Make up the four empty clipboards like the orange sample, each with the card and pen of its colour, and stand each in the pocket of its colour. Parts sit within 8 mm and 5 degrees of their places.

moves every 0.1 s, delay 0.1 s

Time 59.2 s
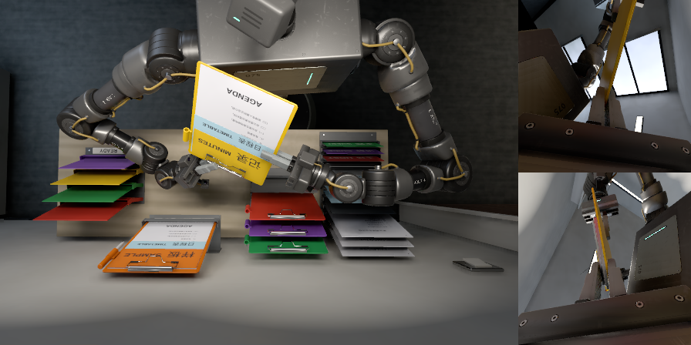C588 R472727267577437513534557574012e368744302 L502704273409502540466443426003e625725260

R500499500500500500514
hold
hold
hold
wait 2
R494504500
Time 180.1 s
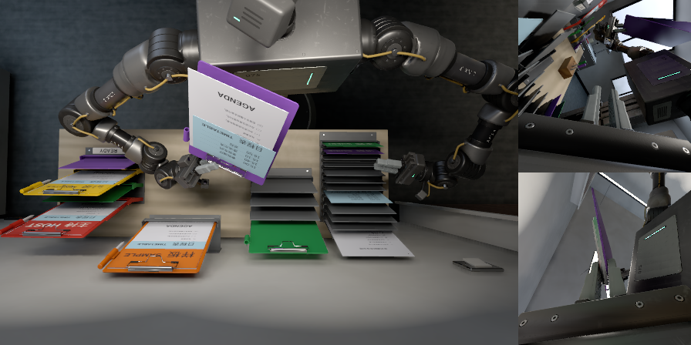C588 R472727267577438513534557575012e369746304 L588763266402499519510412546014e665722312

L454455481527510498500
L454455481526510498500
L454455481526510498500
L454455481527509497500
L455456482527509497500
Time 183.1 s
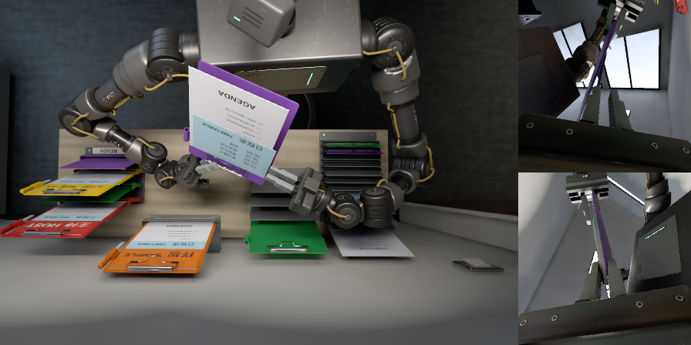C588 R472727267577437514533557575012e369746304 L504710260411493545463454419014e613746263

L495501503
L497500503
L501498502
L505494503
L507486508
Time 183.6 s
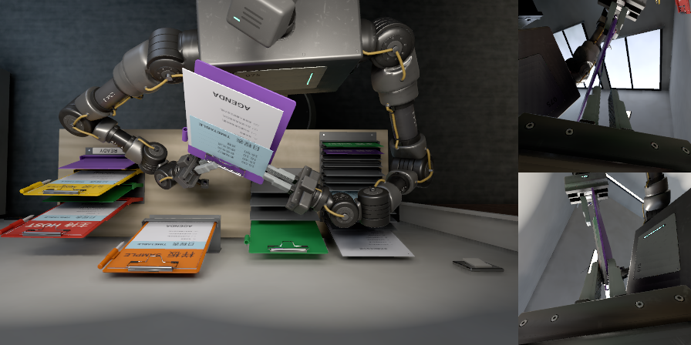C588 R472727267576437514534557575012e369746304 L505709261411493545463454419014e613746263

L508479513
L508475517
L508472518
L507475516
L506480513
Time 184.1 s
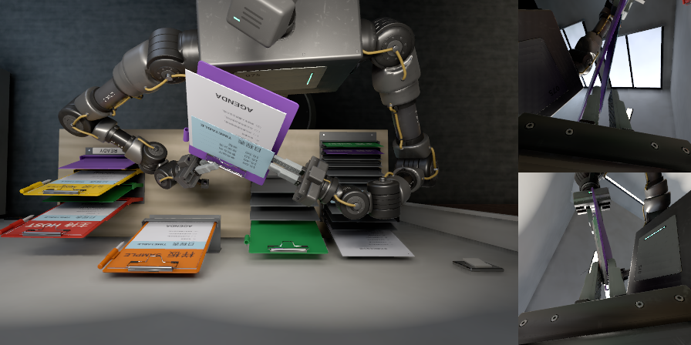C588 R472727267577438513534557575012e369746304 L508697268411493545463454419014e615742262

L504489508
L501495503
L500499500
hold
hold
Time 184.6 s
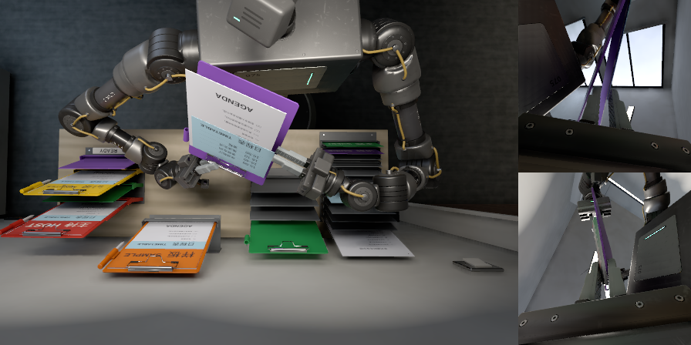C588 R472727267577438513534557575012e369746304 L509694270411493545463454419014e615741262

L504491501502500500508
L508483502503499499500
L505477505503499499500
L499478509503500499500
L493484510502500499500
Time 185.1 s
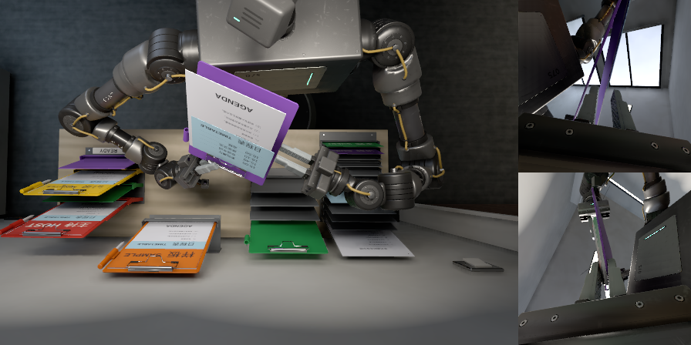C588 R472727267577438513534557575012e369746304 L511687272410493544463458417022e615738260

L489492508
L487497507
L489498506
L493499504
hold
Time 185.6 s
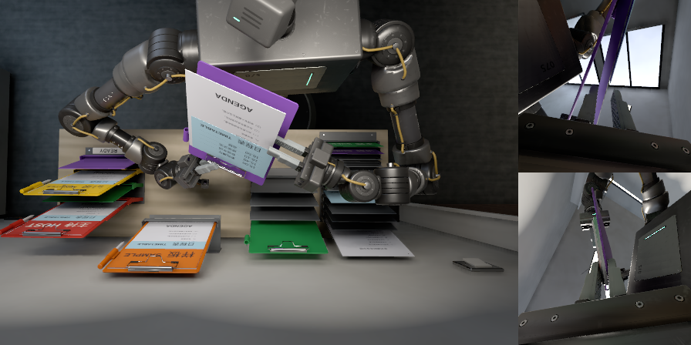C588 R472727267577438513534557575012e369746304 L506684275410493544463459417022e610736257

hold
L501500500500500500478
hold
hold
hold
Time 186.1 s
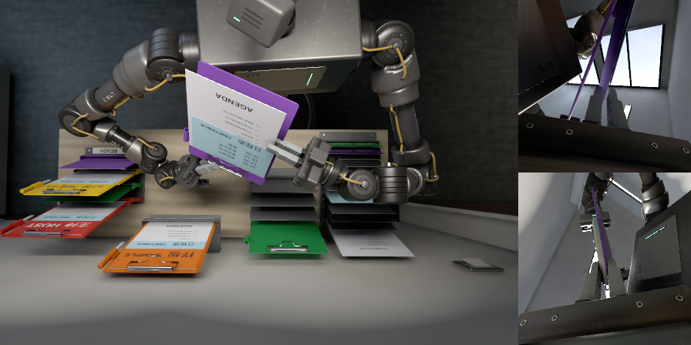C588 R472727267577438513534557575012e369746304 L506684275410493544463459417000e610736257

hold
L502499500
L505499500499500501500
L507500502498500501500
L507502504496500502500
L506504507494500502500
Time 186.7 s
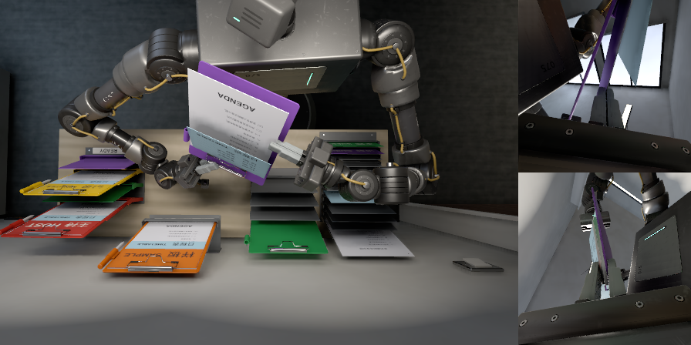C588 R472727267577438513534557575012e369746304 L507684276410493544463457418000e612737258

L504504509494500503500
L503503507495500502500
L501501503
hold
hold
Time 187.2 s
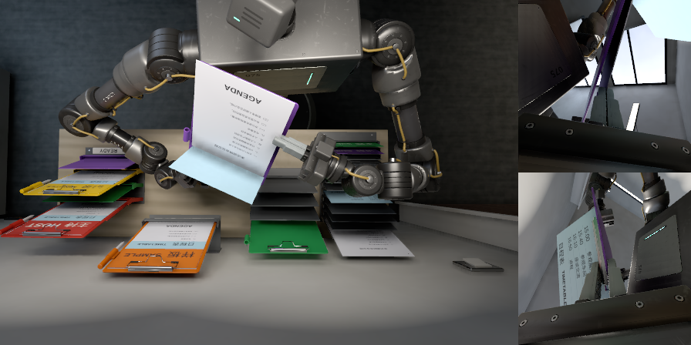C588 R472727267577438513534557575012e369746304 L509686278411493544465450421000e613737259

L500500500501500500510
L500500501500500501508
L500500501500500501500
hold
L505498498
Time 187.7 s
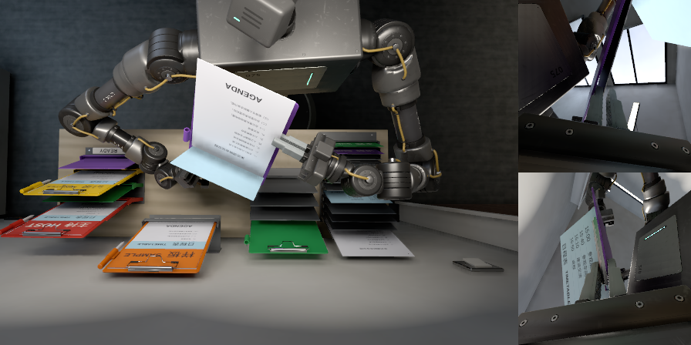C588 R472727267577438513534557575012e369746304 L509686278411493545465450421006e613738259

L513496494
L517497489502500499512
L514503486506500497500
L507513482512500495500
L500523477519500492500
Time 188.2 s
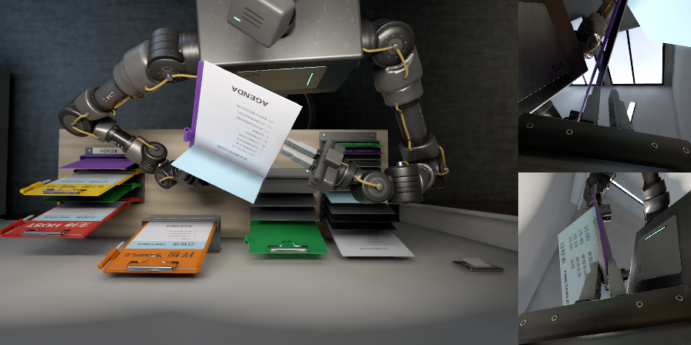C588 R472727267577438513533557575012e369746304 L514688271410492544463461416018e618738262

L496531473524500489500
L494534471527500487500
L493535472529500487500
L490534474529500487500
L487533477528500487500
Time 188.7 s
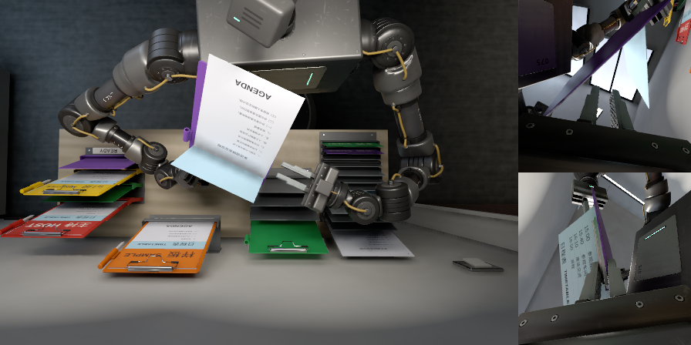C588 R472727267577438513534557575012e369746304 L511704259409492541459508409018e617745265

L485531479527500487500
L486526483524500489500
L489520488519500492500
L493512493511500495500
hold
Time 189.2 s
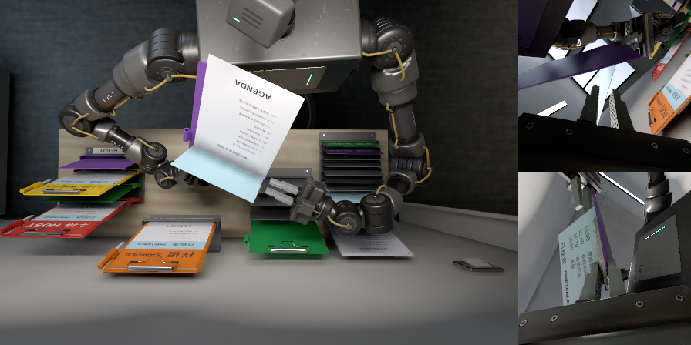C588 R472727267577438513534557575012e369746304 L505715251408492538463546420018e612749265

L500501499501499499500
hold
hold
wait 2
L493499504499501501500
L487499506497501502500
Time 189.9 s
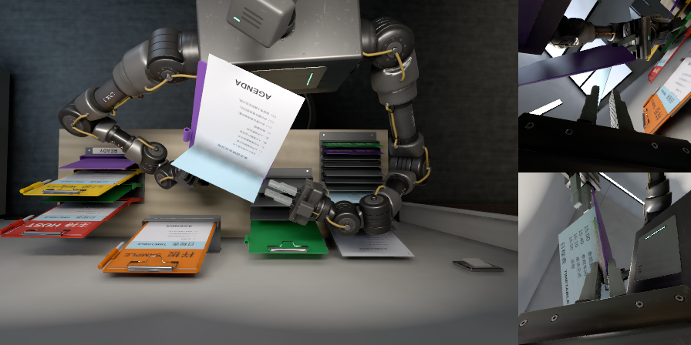C588 R472727267577438513534557575012e369746304 L504716251408493538463547420018e611749265

L483499508497502502500
L485500506497501502482
L490500504
L497500502
hold
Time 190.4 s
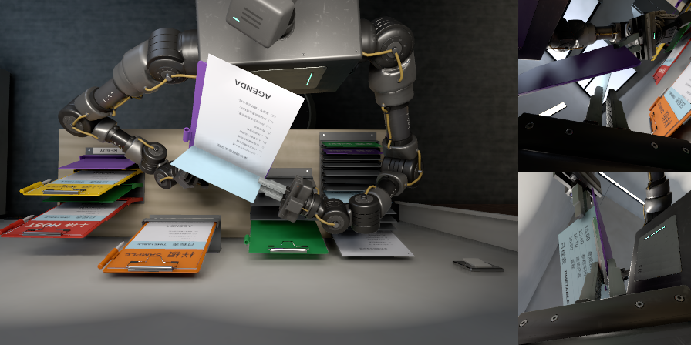C588 R472727267577438513534557575012e369746304 L498716254409492540461543419000e606750263

hold
L500497500497500502500
L500494500493500504500
L501493502489500505500
L502494505486499506500
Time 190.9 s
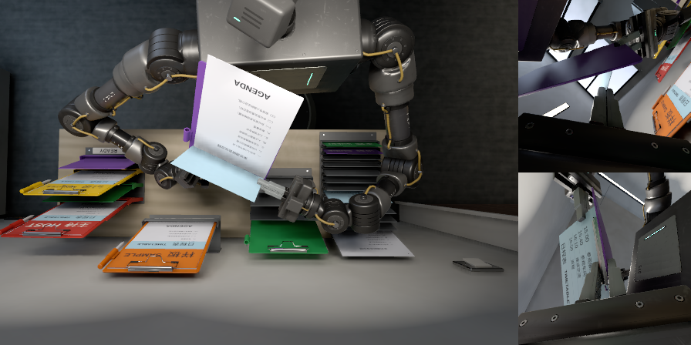C588 R472727267577438513534557575012e369746304 L498714254409491540459537416000e606749263

L503496507482499507500
L504496509479499509500
L504496510477499510500
L503497510477499510500
L503499509479499509500
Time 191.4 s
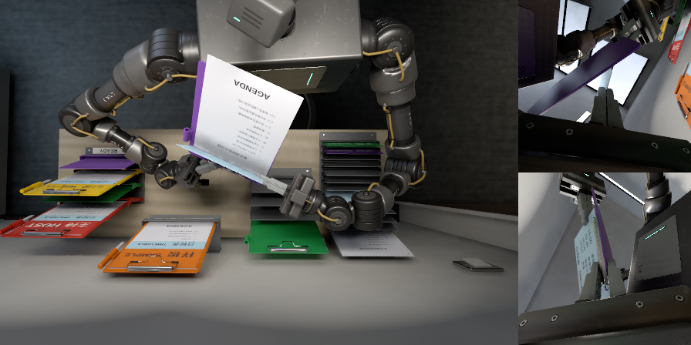C588 R472727267577438513534557575012e369746304 L500712258410492542458496409000e609748263

L503500508482500508500
L503501506487500505500
L502502505493500503500
L501502503497500502500
L500501501499500501500
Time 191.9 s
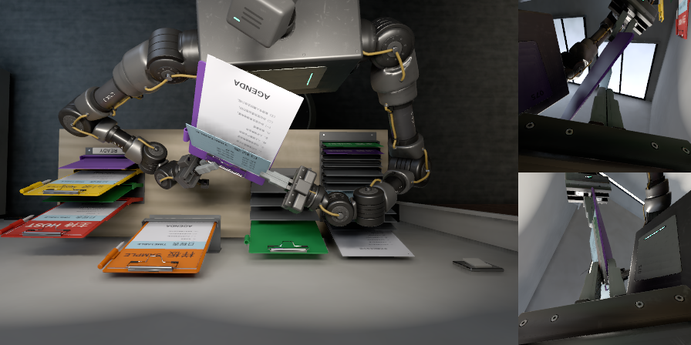C588 R472727267577438513534557575012e369746304 L501713261410493543460475412000e611748264

L500500500
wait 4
L501499501
hold
hold
hold
L500500501500500500510
L500500500500500500508
L500500500
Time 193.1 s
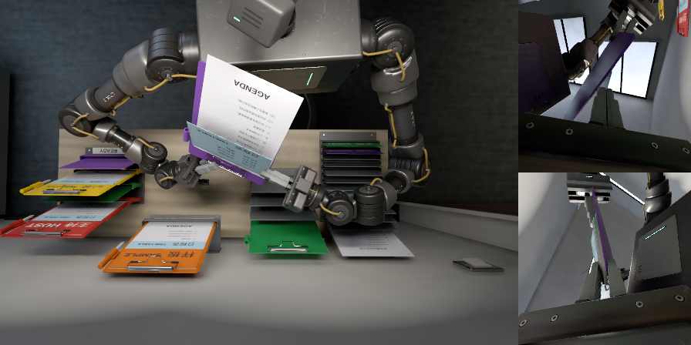C588 R472727267577438513534557575012e369746304 L501713261410492543460474412000e611748264

hold
hold
hold
L505498499
L513494495
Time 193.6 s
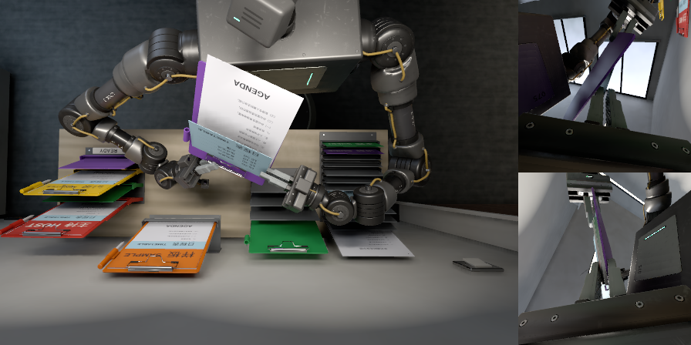C588 R472727267577438513534557575012e369746304 L501713261410492543460474412006e611748264

L519488496499500501510
L521483501498500502500
L521475511496501504500
L523466521494502506500
L524458529493502508500
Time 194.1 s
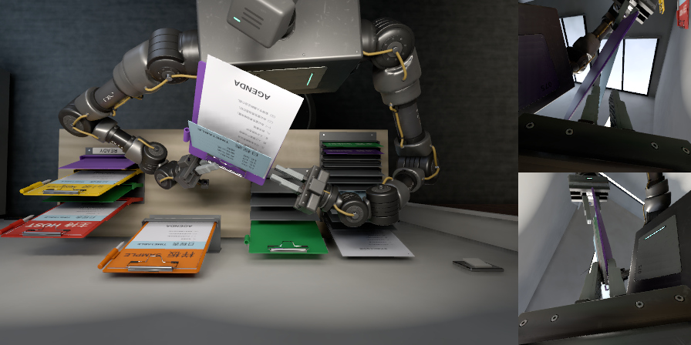C588 R472727267577438513534557575012e369746304 L511704262411491544461470413016e618745265

L525454532492502508500
L523453535492503509500
L520452538492503509500
L515454539492503509500
L510457538492503509500
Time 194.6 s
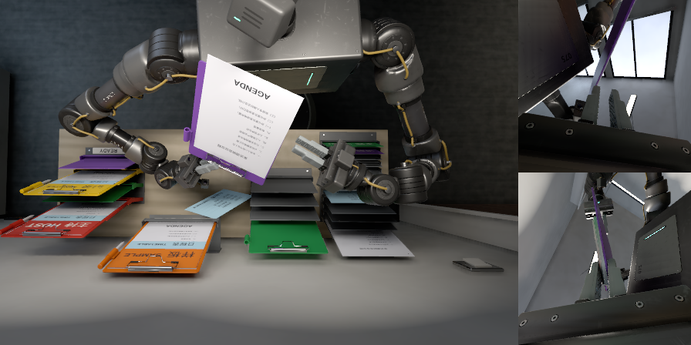C588 R472727267577438513534557575012e369746304 L523679281414484549464451421016e622740265

L507463534493502508500
L505472526495502506500
L504482516497501504500
hold
L501498502
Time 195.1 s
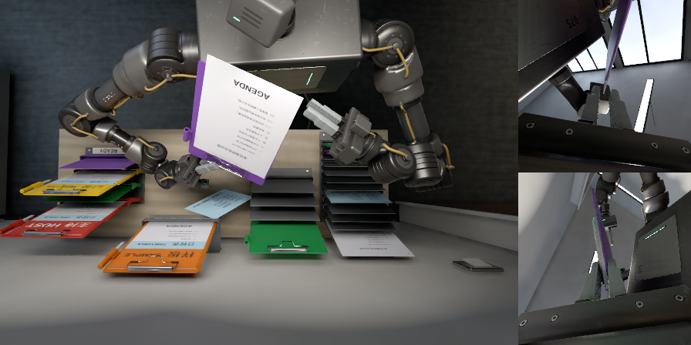C588 R472727267577438513534557575012e369746304 L525666292417481552467442426016e620734260

hold
hold
L494498503501501501500
L488497506
L484496508501501500500
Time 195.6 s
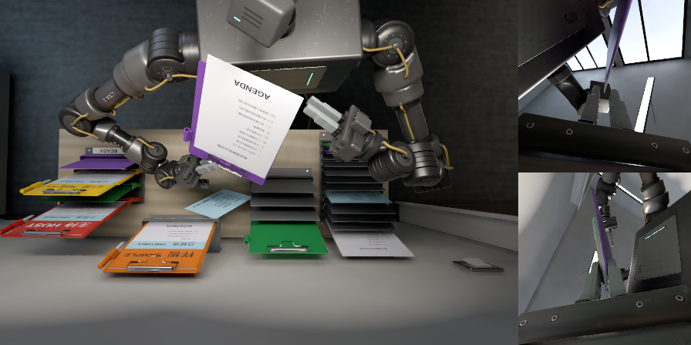C588 R472727267577438513534557575012e369746304 L523666294418479553467442426016e617734259

L485496507
L490497505501500500500
hold
hold
L502500500500500500484
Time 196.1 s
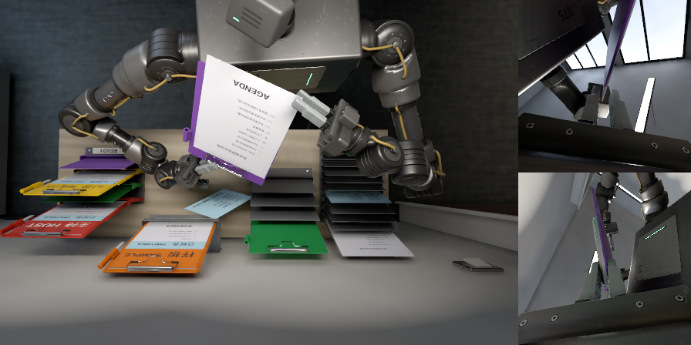C588 R472727267577438513534557575012e369746304 L519665296418479553466443425016e612733256

hold
hold
hold
hold
L498500501
L496499502500499499500
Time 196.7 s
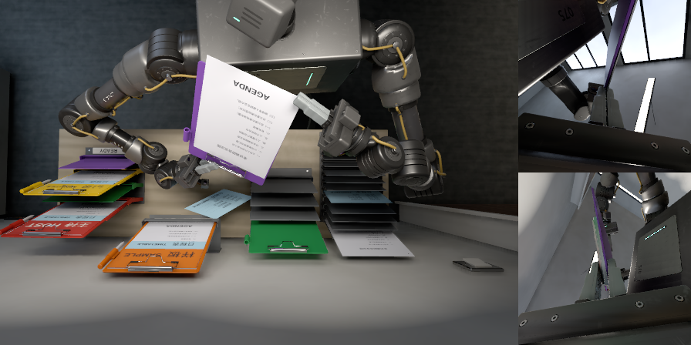C588 R472727267577438513534557575012e369746304 L519665295418479553466443425000e612733256

L494499504
L494499504
L496500503500500500500
hold
hold
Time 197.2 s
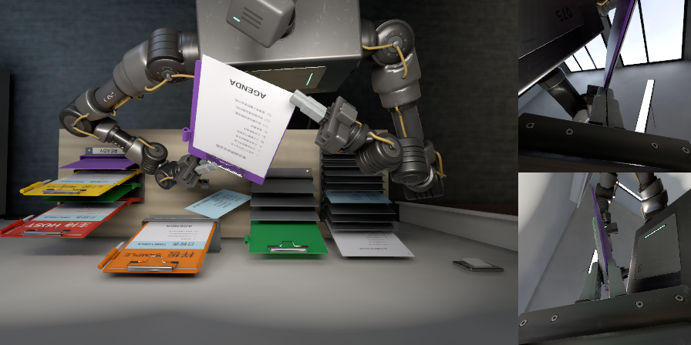C588 R472727267576437514534557575012e369746304 L517664297417481552467443425000e612730255

hold
L500499501500501501500
L500498501
hold
hold
hold
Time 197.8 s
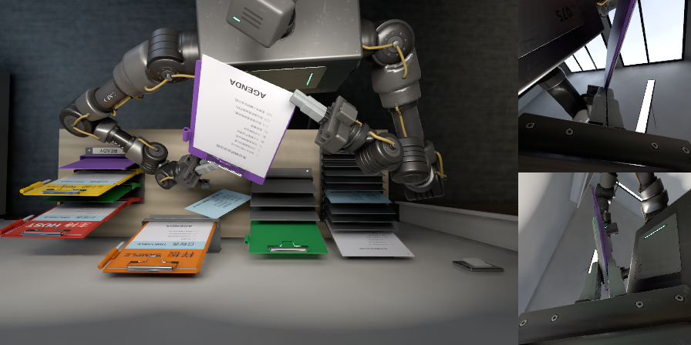C588 R472727267576437514534557575012e369746304 L517664297417481552466442425000e612730255

L502498501
L504497501501502502500
L505496501
L506496501
L507495501
L506497500
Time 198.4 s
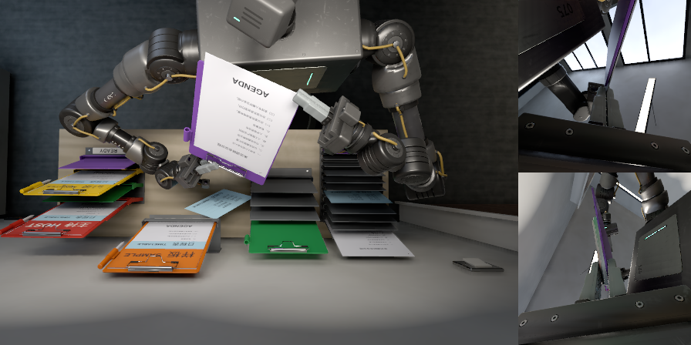C588 R472727267577438513534557575012e369746304 L519663297418480553466442426000e613730255

hold
L501499501
hold
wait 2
L497501500
L494502501
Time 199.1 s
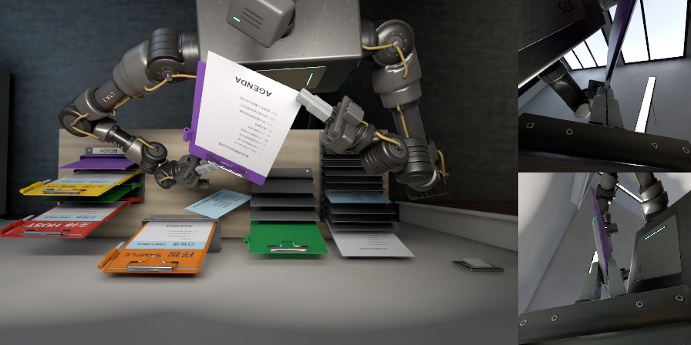C588 R472727267577438513534557575012e369746304 L520662297418479553466442426000e613731255

L492503501
L493503501
L495502500500500500500
hold
hold
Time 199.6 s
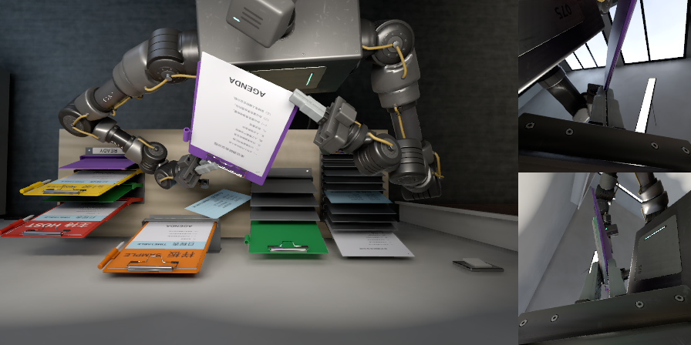C588 R472727267577438513534557575012e369746304 L517664297418479553466442426000e610731254

hold
L500500501500500500514
L500500501
hold
hold
hold
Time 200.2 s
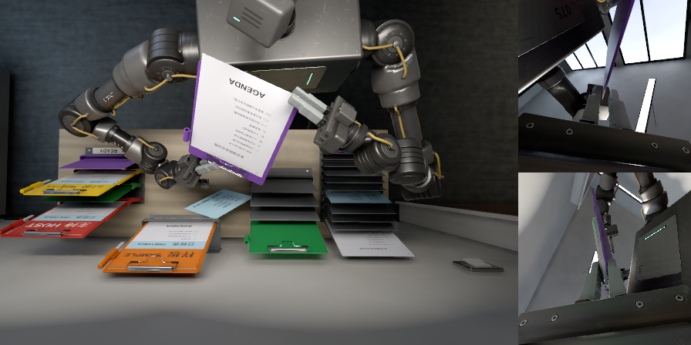C588 R472727267577438513534557575012e369746304 L517664297418479553466442426014e610731254

hold
L505501497
L513503492
L520506487500499500510
L521509484500499499500
L516517481501497495500
L506528476503494491500
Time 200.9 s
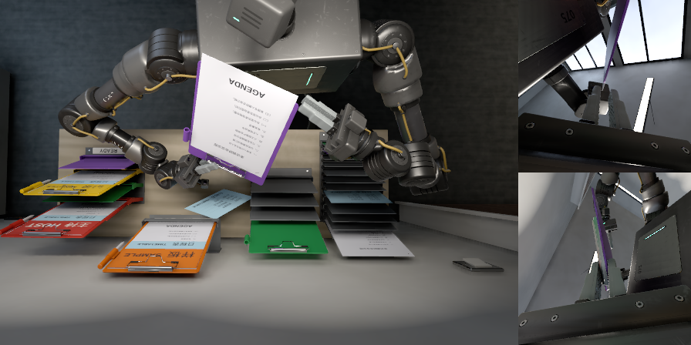C588 R472727267577438513534557575012e369746304 L524667291417480552466443425024e620735261

R496497501 L497539470504490486500
R488494502 L492549465505488483500
R482492502 L491554463505487481500
R479491502 L490558462505486479500
R479490502 L488557463505485478500
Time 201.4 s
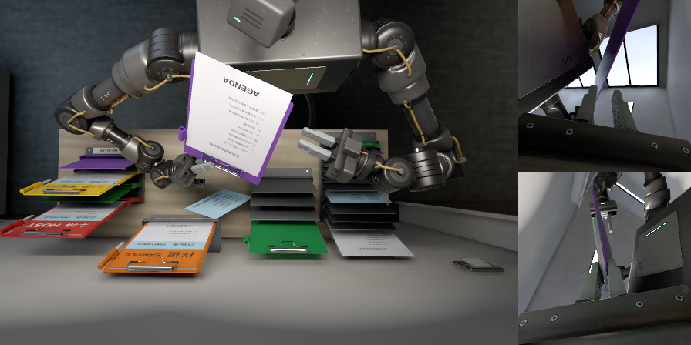C588 R467725268577438513534557575012e365741307 L522689275406500535468458415024e630734267

R477489502 L485558463506484477500
R477490502 L482559465506483476500
R478490502 L479558468506483476500
R478490502 L477558470506483475500
R478489502 L474557472507482475500
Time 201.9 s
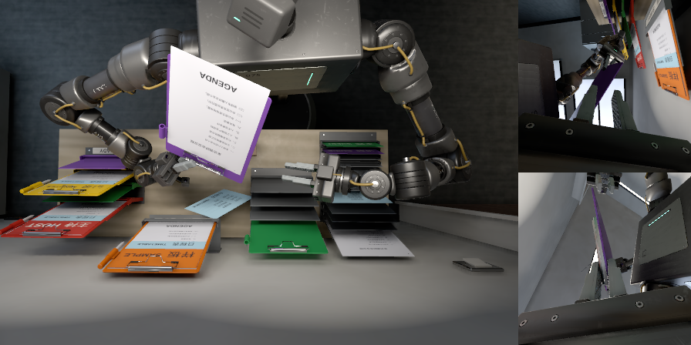C588 R455720269577438513534557575012e360733312 L512722256409540509482480404024e625729261

R478490502 L472556475507482475500e458479470
R478490502 L470556477507481474500e454469468
R479491502 L470555478506481473500e448457467
R481492502 L470554479506482474500e441453470
R486493502 L472550480506484477500e440457477
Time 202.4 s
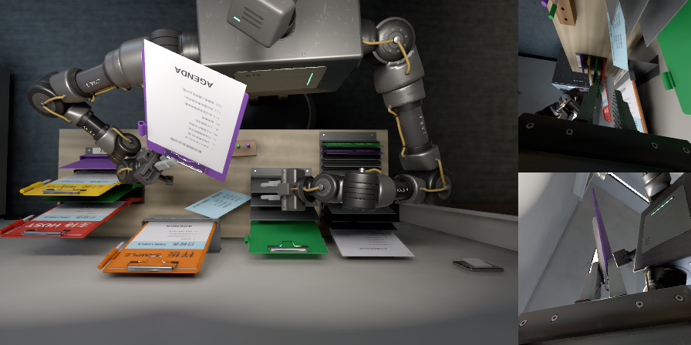C588 R445716270577438513533557575012e357727316 L500748245432573492505494400024e601714246

L474544482505486481500e441470485
L475538485503490486500e445488492
L476534488502493491500e456501496
L476531489501496495500e464509499
R501499500 L475529489501497497500e469513501
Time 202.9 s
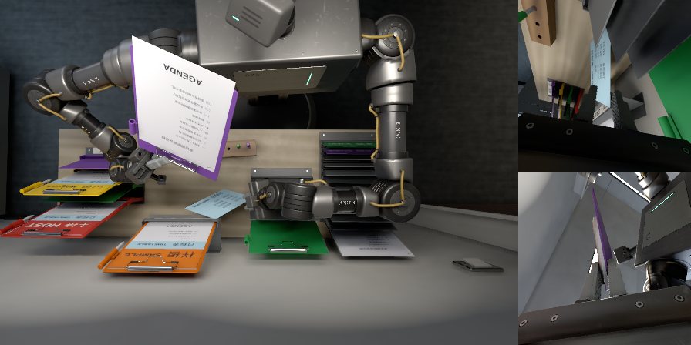C588 R442715270577438513534557575012e357726316 L487769237455588487522497402024e577708242

L475525490500499499500e473515503
L478523492
L485515495
L494507498
hold
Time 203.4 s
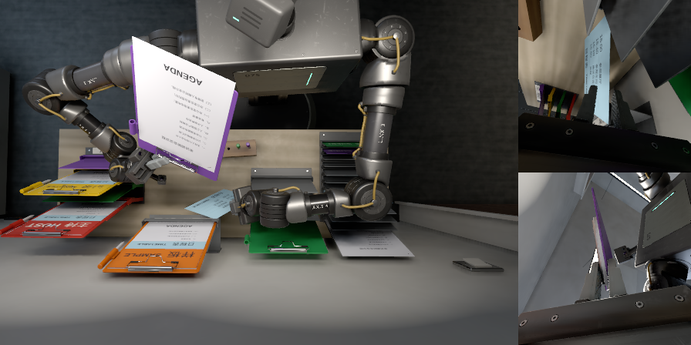C588 R442715270577438513534557575012e357725316 L477780233457589487523497403024e568714244

hold
hold
L498505496501500500500
L496510493502501500500
L495513492503502500500
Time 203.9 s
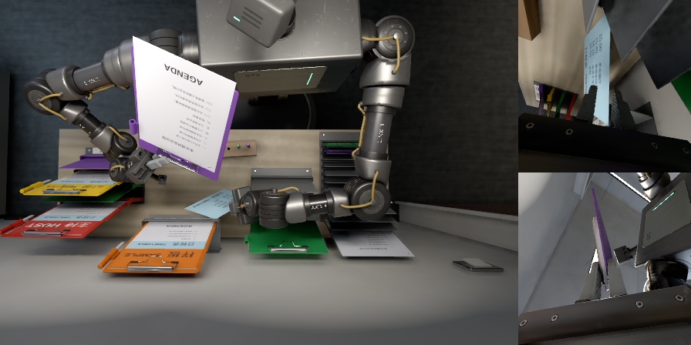C588 R442714270577438513534557575012e357725316 L476781232457589488523498403024e567715244

L495513494504502500500
L494512499506503501500
L493511503507504502500
L494510504507504502500
L495509503507503502500
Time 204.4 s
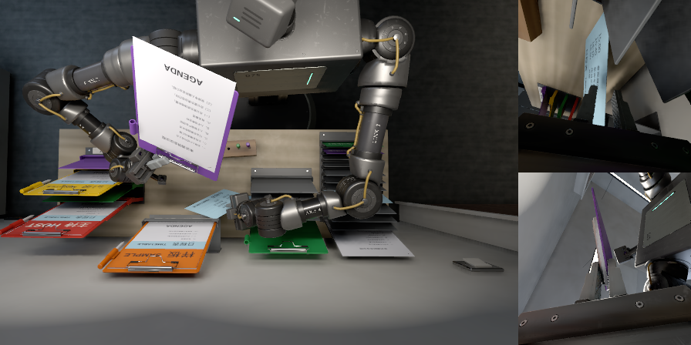C588 R442714270577438513534557575012e357725316 L473787231455589499517507402024e563719245

L497506502
L499502501502501501500
L500500501
L500499500500500500476
hold
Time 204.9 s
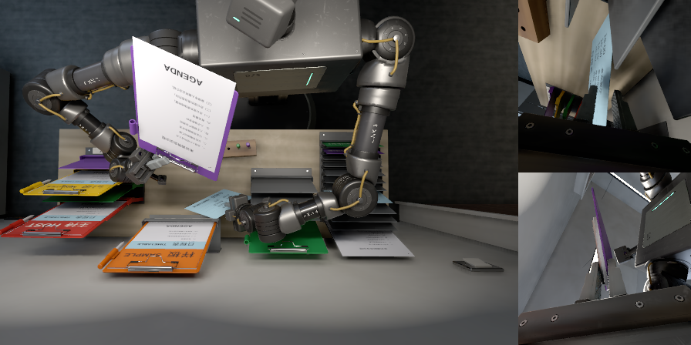C588 R442714270577438513534557575012e357725316 L472789231454588505515513402024e562720246

hold
hold
L501501501
hold
hold
